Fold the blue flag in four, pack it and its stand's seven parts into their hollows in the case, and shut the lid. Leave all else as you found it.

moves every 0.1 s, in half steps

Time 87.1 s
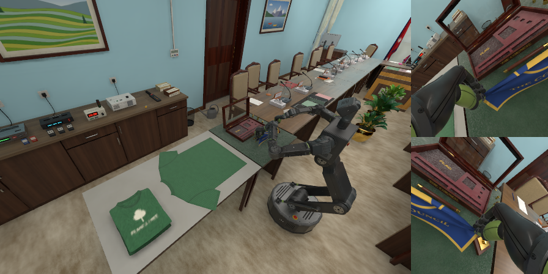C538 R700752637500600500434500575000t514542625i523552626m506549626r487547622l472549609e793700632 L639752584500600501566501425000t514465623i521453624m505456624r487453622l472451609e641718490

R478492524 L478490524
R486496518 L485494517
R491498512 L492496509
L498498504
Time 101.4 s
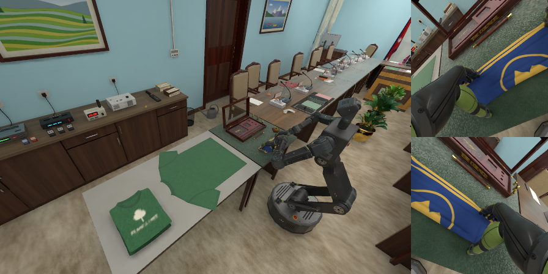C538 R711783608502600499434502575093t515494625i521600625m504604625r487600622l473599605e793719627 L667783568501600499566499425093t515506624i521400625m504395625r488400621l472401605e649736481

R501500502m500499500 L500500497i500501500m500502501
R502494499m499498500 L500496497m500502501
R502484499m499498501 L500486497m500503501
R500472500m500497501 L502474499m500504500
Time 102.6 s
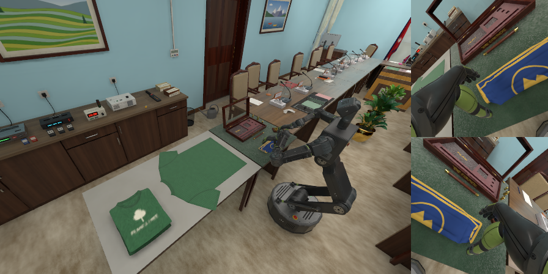C538 R713764610500600500434501575091t515494625i521600625m504600625r487600622l473599605e796709630 L665765566500600500566500425090t515506624i521400625m504400625r488400621l472401605e644728481

R503488500 L499488498
hold
hold
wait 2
R501502502t500505500i500493500m500494500r500494500l500495502 L500500500t500494500i500506500m500506500r500506500l500505502
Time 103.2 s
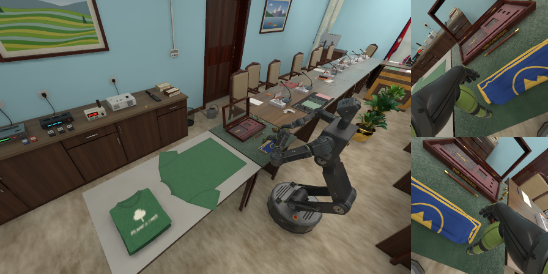C538 R713763610500600500434500575090t515494625i521599625m504599625r487600622l473598606e796709631 L665764566500600500566500425090t515505624i521400625m504401625r488400621l472402606e644728481

R501506504t500511500i500487500m500488500r500488500l500489504 L497506500t500488500i500512500m500512500r500512500l500511504
R500514510t500511500i500488500m500488500r500488500l500488503 L490514500499500498500t500489500i500511500m500512500r500512500l500512503
R500522513499500498500t500510500i500488500m500488500r500488500l499488501 L486520501t500489500i500511500m500512500r500512500l500512501
R498526517t500510500i500488500m500488500r500488500l499494499 L481524502t500489500i500512500m500512500r500512500
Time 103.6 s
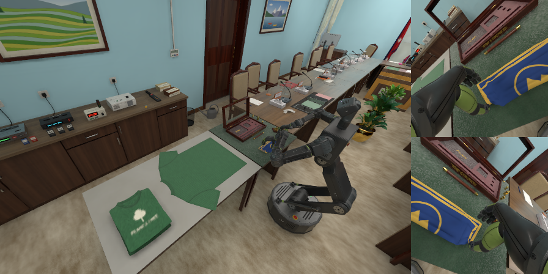C538 R713768613501600499434501575060t515508625i521582625m504583626r487583622l473580611e797710630 L662768567501600500566499425059t515491625i521416626m504417625r488416622l473420611e644728480

R497530520499500498500t500510500i500488500m500488500r500488500l499496498 L481528502499500498500t500490500i500511500m500512500r500512500
R498532517t500509500i500489500m500488500r500489500l500493499 L481530502t500490500i500512500m500512500r500511500l500506499
R498532514t500510500i500495500m500495500r500495500l500496500 L484532502t500490500i500505500m500505500r500505500l500502499
R500536510t500500499r500496500l500496500 L488534501t500497500i500505500m500504500r500504500l500503500
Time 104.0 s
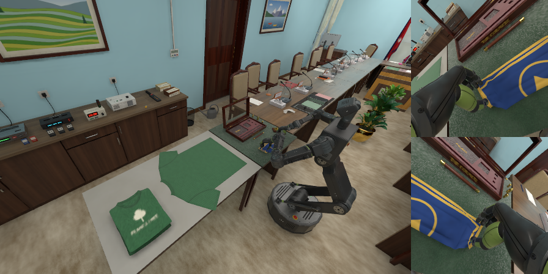C538 R712775617502600499434502575036t515520625i521571625m504571626r487572622l472574609e797712630 L658775567501600499566498425035t515478625i521428626m504429626r488428622l473425609e645730478

R500538507t501509498i500494499m500496499 L493536500t500496500l500503500
R502532506t500504500i500498500m500498500 L497534500t500495499i500504499m500503499l500503500
R501528504500500500500t500511498i500495499m500497499 L500528500t500499500i500501500m500501500
R501520502t499500500i500502500m500501500 L500518500500500500500t500500499e503500500
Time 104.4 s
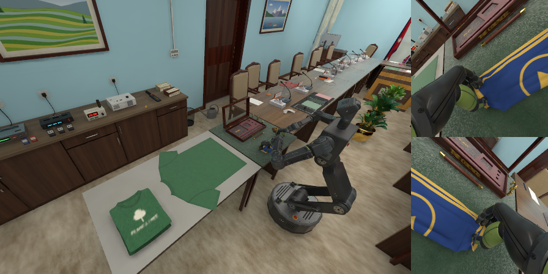C538 R712782618502600499434502575025t515527623i521566625m504569625r487570622l472572609e798716629 L657782568502600499566498425029t515475624i521431625m504431625r488430622l473428609e646732477

R502514499 L502508499t500501500
L500502500
R503502498t500499501i500503501m500501501
Rt500501501i500501501r500495500l500494500
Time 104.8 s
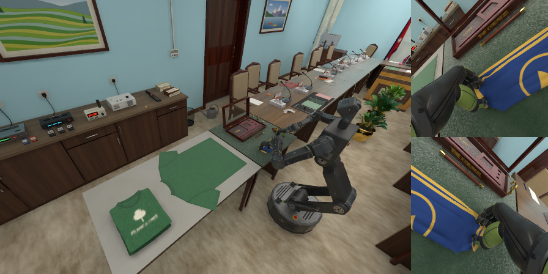C538 R712783618501600499434501575029t515525624i521567625m504569625r487570622l472572609e797716628 L657783568501600499566498425030t515476624i521431625m504431625r488430622l473428609e647732477

Rt501507499i500498500m500499500 Lm500499500
Rt501510498i500496500m500497500r500495500l500495500
Rt501507499i500497500r500497500l500497500 Lt500503500i500496500m499495500r500497500l500497500
Rt500499500i499500500m501500500r500501500l500501500 Lt500506500i500491500m499491500r500494500l500494500
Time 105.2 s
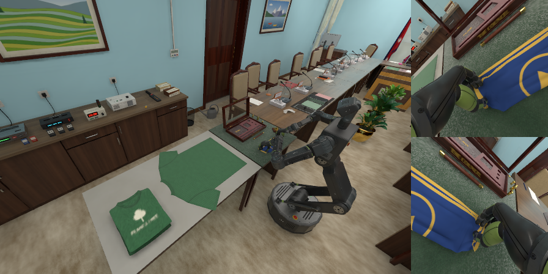C538 R712783618501600499434501575018t516533623i521565625m504567625r487564622l472565609e797716628 L657783568501600499566498425033t515477624i521430625m504429625r488428622l473426609e647732477

Rt499491501i500506500m500505500r500507500l500507500 Li500490500m499491500
Rt499487501i500510500m500508500r500511500l500512500 L500500497i500491500m500493500
Rt500489501i500510501m500508501r500510500
Rt500492501i500509501m500507501
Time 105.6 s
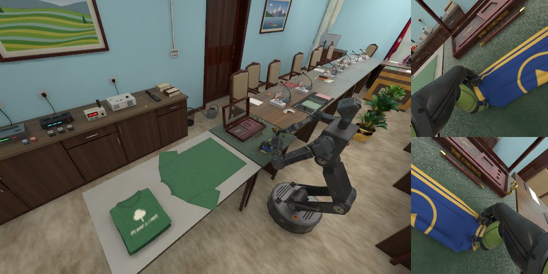C538 R712783618501600499434502575036t515521624i521571625m504573625r487575622l472577609e797716628 L657783568501600499566498425045t515481624i521422625m504421625r488424622l473422609e647732477

Rt500494501i501509501m500506501 Li501498500m500499500
Rt500496500 Lt500497500i500499500r500502500l500502500
Rt500497500i501508501m499504501 Lt501492499i500503500m500501500
Rt500497500 Lt501487498i500506500m500503500
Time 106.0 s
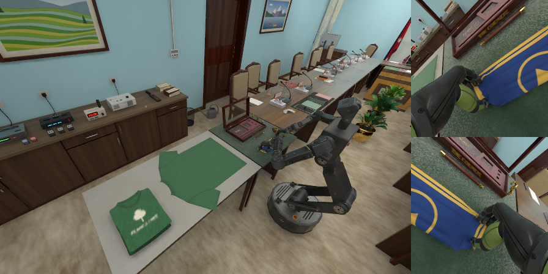C538 R712783618501600499434501575044t515516624i521575625m504576625r487576622l472577609e797716628 L657783568501600499566498425039t515476624i521423625m504422625r488426622l473424609e647732477

Rt500499500i500507501 Lt501488498i500507500m500503500r500501500l500501500
Rt500501500m500503501 Lt500494499m500503500r500502500l500502500
Rt500502500 Lt500500501m500502500r500504500l500504500
Rm500502501 Lt499503501m500502500r500504500
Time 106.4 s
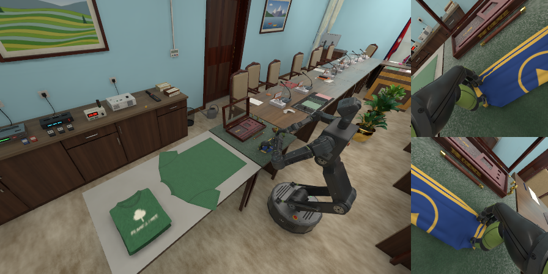C538 R712783618501600499434501575045t515517624i521576625m504577625r487576622l472577609e797716628 L657783568501600499566498425027t516469623i521428625m504426625r488429622l473427609e647732477

Li500501500r500503500l500503500
Lt500502500r500502500l500502500
Rt500496500i500509500m500506501r500504500l501505500 Lt500502500
Rt500494500i500512500m500509501r500506500l501506500 Lt500504501i500499500m500499501r500498500l500498500
Ri501512500m501510501l500505500 Lt500510501i500495500m500495500r500492500l500492500
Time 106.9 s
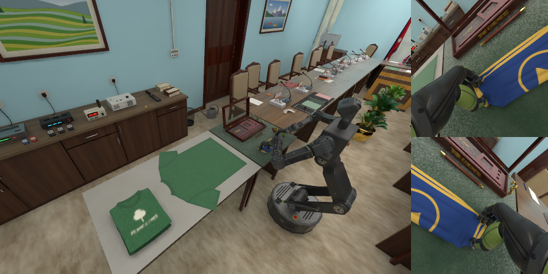C538 R712783618501600499434501575051t515515624i521581626m504579625r487580622l473582609e797716628 L657783568501600499566498425031t515472624i521427625m504426625r488431622l473429609e647732477

Lt500515501i500491500m500493500r500488500l501491500
Rm500507501l500501500 Lt500513500i500491500m500492500r500489500l501492500
Li500492501m500494501r500494500l500494500
Ri500501500 Li500494501m500496501l499496500
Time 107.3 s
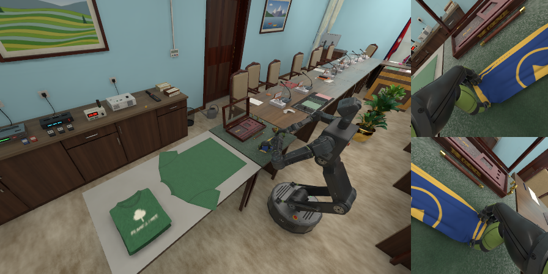C538 R712783618501600499434501575059t515512624i521588626m505583625r487582622l472584609e797716628 L657783568502600499566498425053t515487624i521420625m504419625r488418622l473418609e647732477

Rt500504500i500501500m500501500r500498500l500498500
Rt500510499i500496500m500498500 Li500496500m500497500
Rt501516498i500492500m500496500
Rt501514498i499491500m500495500r500498500l500498500 Lm500498500
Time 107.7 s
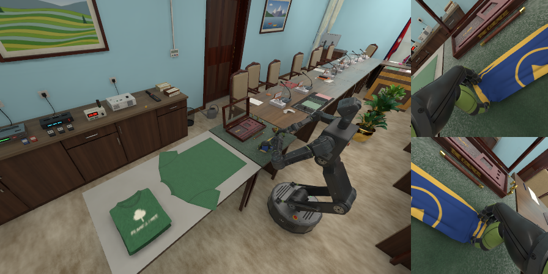C538 R712783618501600499434501575047t515521624i521585626m505581625r487581622l472582609e797716628 L657783568501600499566498425056t515488624i521418626m504417625r488418622l472416609e647732477

Rt500506499m500495500r500496500l500496500
Rt500500501i500495500m500496500r500495500l500495500 Lm500500501
Rt500497501m499497500r500495500l500495500
Rt500497501r500496500 Li501498500
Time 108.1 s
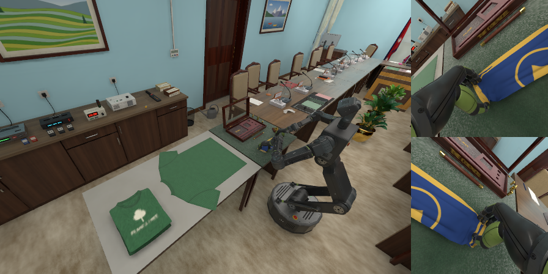C538 R712783618501600499434501575038t516526624i521582626m504576625r487575622l472577609e797716628 L657783568501600499566498425057t515488624i521416626m504417625r488418622l472416609e647732477

Rm500498500l500498500
Rt499498500 Lm500500501
Rt500497500r500499500l500499500 Li500501499
R505500496 L502496499
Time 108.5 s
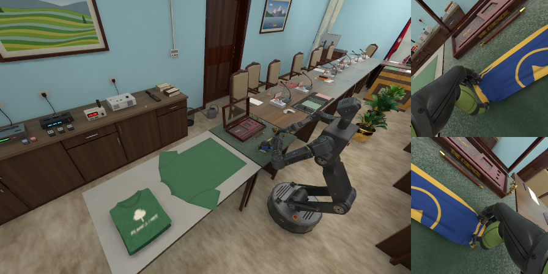C538 R712783618501600499434501575040t515523624i521582626m504574625r487573622l472575609e798716628 L657783568501600499566498425057t515488624i522416625m504418626r488418622l472416609e647732477

R505494496 L500492497i499502500m501500500
R503482498i500498499 L499480498m500500499
R502466499 L500466500m500501499
R502454499t500490500i500503500m500508500r500510500l501508500 L503454500
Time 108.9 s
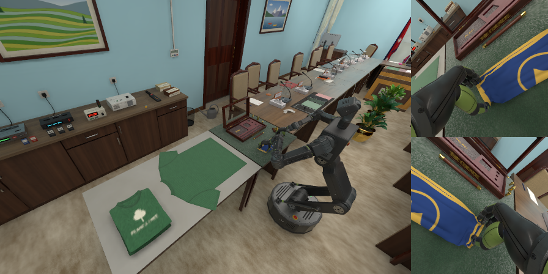C538 R712778618502600499434502575040t515522624i521580625m504575625r487573622l472575609e798714629 L657778568502600499566498425056t515488624i521418625m504418625r488418622l472416609e646731477

R500450497 L504448502
R496446495501500502500l500507500 L505446504501500502500
R494448492l500504500 L508446504
R495452494 L509450505
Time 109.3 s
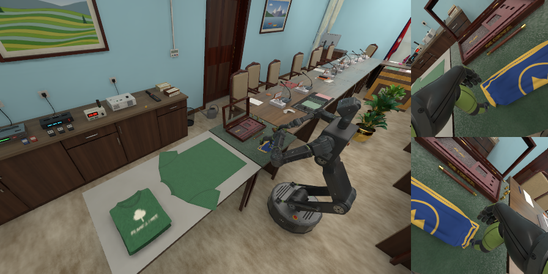C538 R711767617501600499434501575055t515512624i521582625m504582625r487582622l473584610e798710630 L658766569501600499566499425056t515488624i521418625m504418625r488418622l472416609e644727479

R498456494 L508460504
R499468496501500502500 L507470502501500502500
R499480498 L506480501
R500488497 L503488500
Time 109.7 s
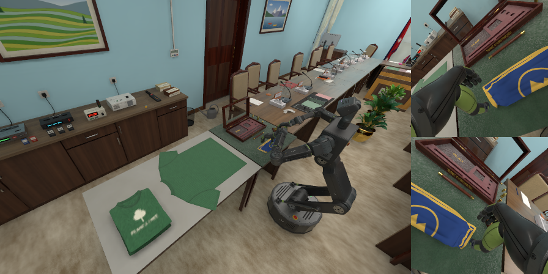C538 R711761617500600500434500575055t515512624i521582625m504582625r487582622l473585610e797707631 L659761569500600500566500425056t515488624i521418625m504418625r488418622l472416609e643726482

R500494497 Le497492502
hold
hold
hold
hold
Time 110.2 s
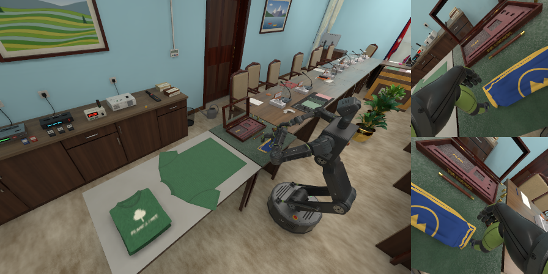C538 R710761617500600500434500575055t515512624i521582625m504582625r487582622l473585610e797706631 L659761569500600500566500425056t515488624i521418625m504418625r488418622l472416609e643725482

R503502498499500498500 L502502499499500498500
R503508498496500495500 L500508497496500495500
R505516496492500493500 L499514496492500493500
R505520494488500491500 L498522494490500490500
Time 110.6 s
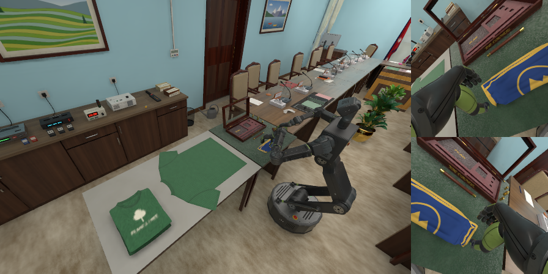C538 R711764616504600496434506575055t515512624i521582625m504582625r487582622l473585610e796707631 L659763569504600496566494425056t515488624i521418625m504418625r488418622l472416609e643725482

R507526492487500490500 L497528492489500489500
R506530495487500487500 L495532491487500490500
R508532497489500489500 L497532492487500490500
R505530496491500492500 L498532494491500492500
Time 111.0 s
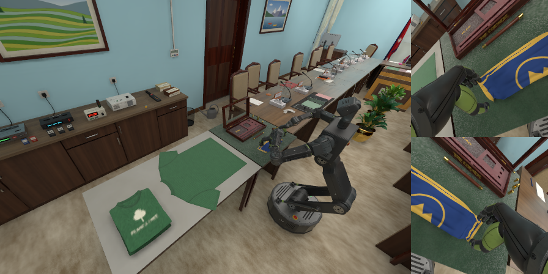C538 R713771615513598486435519574055t515512624i521582625m504582625r487582622l473585610e795709630 L658771567513598486565481426056t515488624i521418625m504418625r488418622l472416609e644726482

R503532498 L499534496495500496500
R502534499497500500500 L500536497
R503530500 L502532499499500498500
R503526500500500500500 L503526500
